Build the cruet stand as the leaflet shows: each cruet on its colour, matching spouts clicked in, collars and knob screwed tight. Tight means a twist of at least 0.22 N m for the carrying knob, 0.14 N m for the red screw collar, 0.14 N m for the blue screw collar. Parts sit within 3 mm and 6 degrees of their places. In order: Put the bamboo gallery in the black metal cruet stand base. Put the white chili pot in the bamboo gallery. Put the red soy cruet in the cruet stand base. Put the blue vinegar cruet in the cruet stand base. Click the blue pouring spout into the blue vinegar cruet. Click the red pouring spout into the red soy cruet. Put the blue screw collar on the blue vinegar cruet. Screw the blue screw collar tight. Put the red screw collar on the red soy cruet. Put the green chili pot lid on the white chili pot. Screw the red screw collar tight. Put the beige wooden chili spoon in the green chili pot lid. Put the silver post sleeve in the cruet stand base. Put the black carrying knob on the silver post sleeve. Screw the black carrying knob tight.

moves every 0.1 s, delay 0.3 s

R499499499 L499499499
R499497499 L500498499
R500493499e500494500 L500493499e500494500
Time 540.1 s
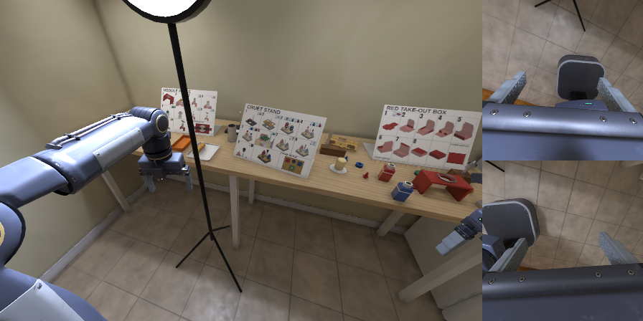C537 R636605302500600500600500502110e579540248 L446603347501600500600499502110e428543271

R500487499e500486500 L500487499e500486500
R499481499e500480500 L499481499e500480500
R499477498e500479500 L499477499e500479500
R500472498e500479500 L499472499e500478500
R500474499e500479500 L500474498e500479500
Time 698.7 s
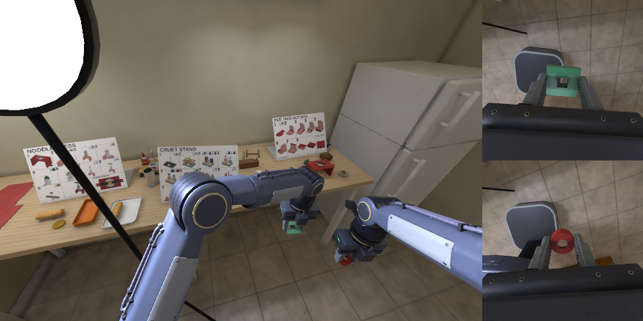C537 R581641312500600500600500502034e578540245 L548644339501600500600499505048e483562301

B495526498
B494530497
B492535497
B491539497
B490543497
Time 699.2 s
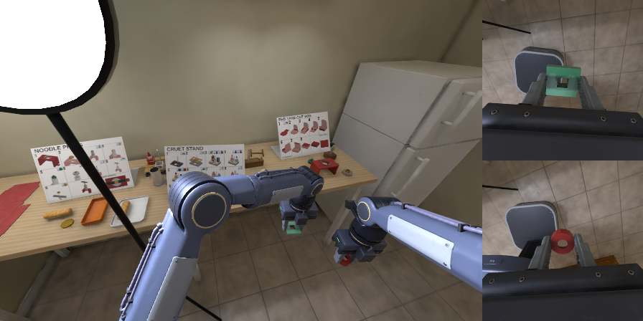C537 R581641312500600500600500502034e579540246 L548644339501600500600499505048e484562302

B489547497
B489551496
B488554496
B487557496
B487559496
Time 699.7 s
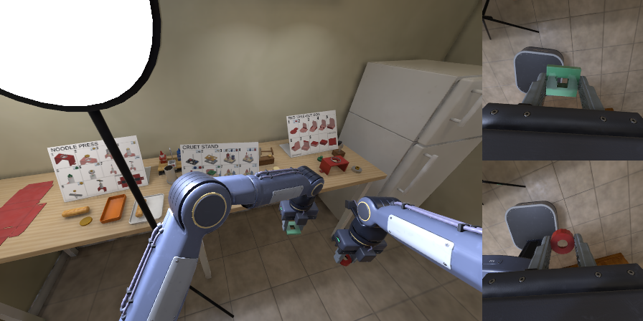C537 R581641312500600500600500502034e581540246 L548644339501600500600499505048e486562302

B486562495
B485565495
B485568495
B485570495
B485569495
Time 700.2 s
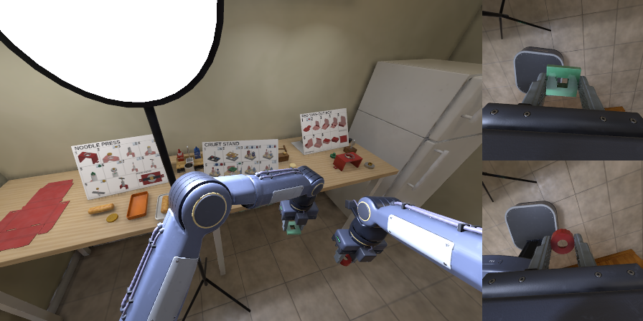C537 R581641312500600500600500502034e581540246 L548644339501600500600499505048e487562302

B484571494
B484571494
B483573495
B484573495
B484572495
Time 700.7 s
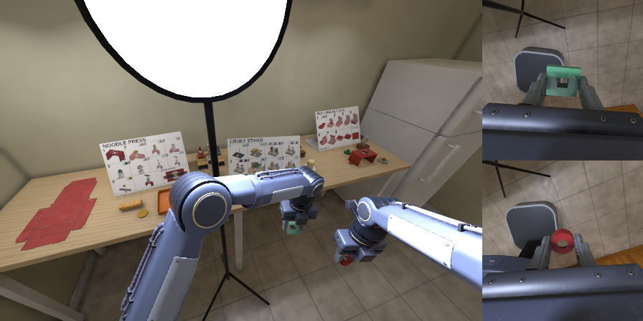C537 R581641312500600500600500502034e578540245 L548644339501600500600499505048e483562301

B484573494
B484571494
B484571495
B484568495
B485567495
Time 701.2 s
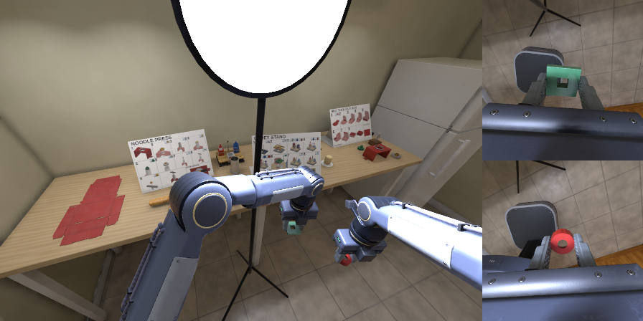C537 R581641312500600500600500502034e578540245 L548644339501600500600499505048e483562301

B486563495
B486562495
B487558496
B488555496
B489551496
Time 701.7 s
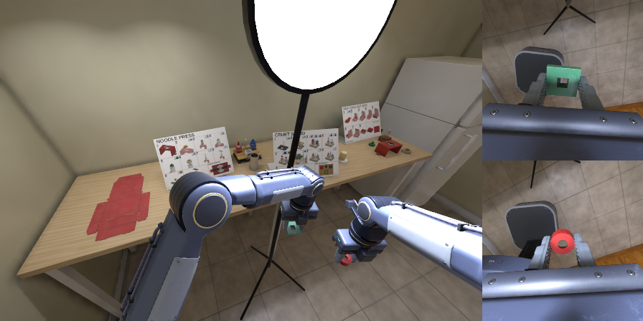C537 R581641312500600500600500502034e582540247 L548644340501600500600499505048e487562302

B489548497
B490545497
B491541497
B492537497
B493531497
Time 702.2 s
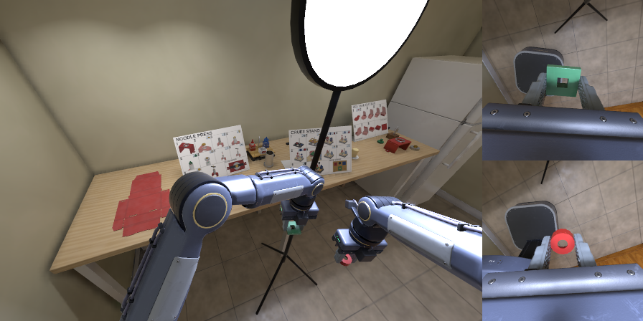C537 R581641312500600500600500502034e581540246 L548644340501600500600499505048e486562302

B494527498
B495523498
B496518499
B497513499
B498508499
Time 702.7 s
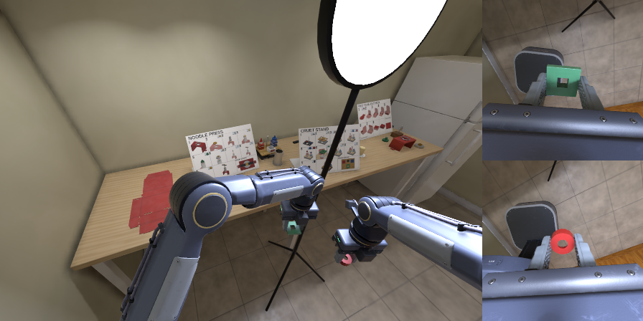C537 R581641312500600500600500502034e578540246 L548644340501600500600499505048e484562301

hold
hold
hold
L488499499
L475498499
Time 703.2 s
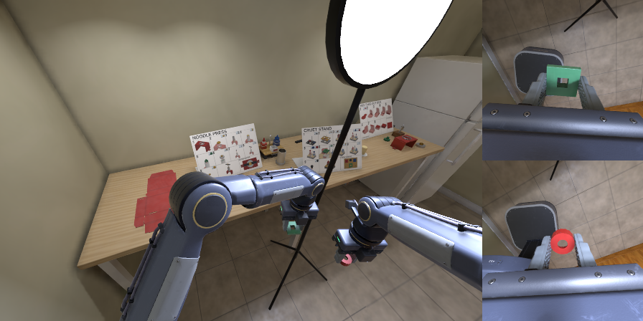C537 R581641312500600500600500502034e579540246 L548644340501600500600499505048e484562301

L461497499500499500500
L452497500
L446497500500499500500
L446497499
L448498499500499500500
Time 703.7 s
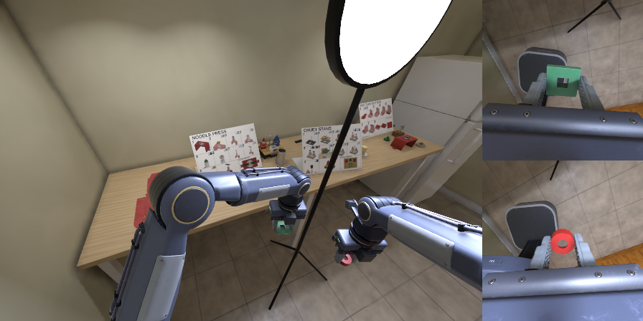C537 R581641312500600500600500502034e578540245 L536644339501600501600499506048e476558300

L447498499
L447497500
L446497500499499500500
L446498499
L446498499500499501500
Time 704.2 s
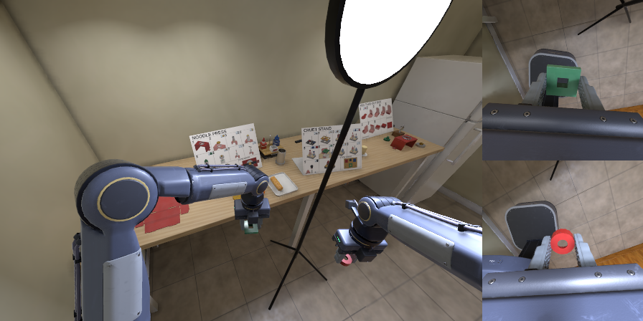C537 R581641312500600500600500502034e578540246 L508643339501600501600499507048e456549294

L447497499500499501500
L448497498500499500500
L447498499500499500500
L447498500500499501500
L448497500500499501500
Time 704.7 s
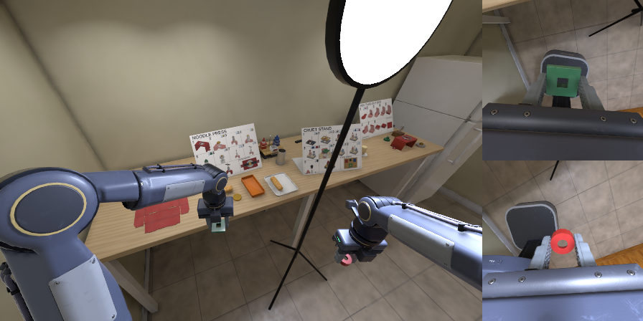C537 R581641312500600500600500502034e578540246 L479642339501600500600499509048e439545285

L450496500500499500500
L460497500500499500500
L472498499
L485499499
L495499499
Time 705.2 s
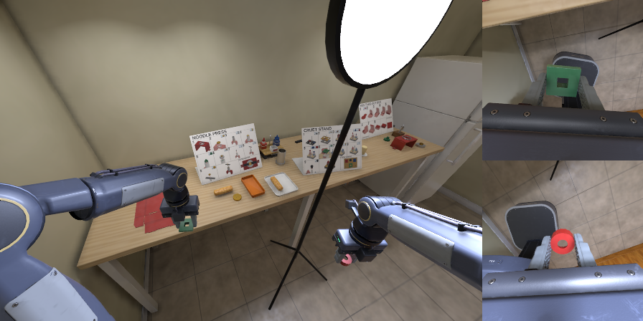C537 R581641312500600500600500502034e579540246 L451641339502600500599498511048e428544275

hold
hold
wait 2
B500500504
B500500517
B500500535
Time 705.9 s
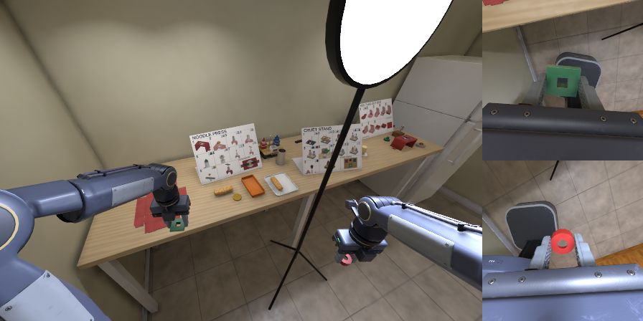C537 R581641312500600500600500502034e579540246 L446640339501600500599499511048e427544273

B500500550
B500500558
B500500561
B500500559
B500500551
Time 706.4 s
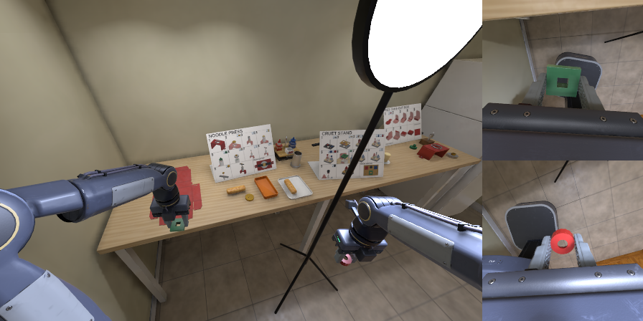C537 R581641312500600500600500502034e579540244 L446640339501600500599499511048e427544275

B500499537
B500499520
B503500505
B509500500
B518500499
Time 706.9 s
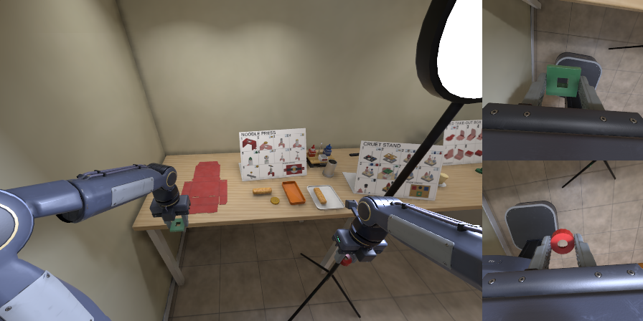C537 R581641312500600500600500502034e579540246 L446640339501600500599499511048e427544273

B527499499
B536499500
B543499500
B549499500
B556499500
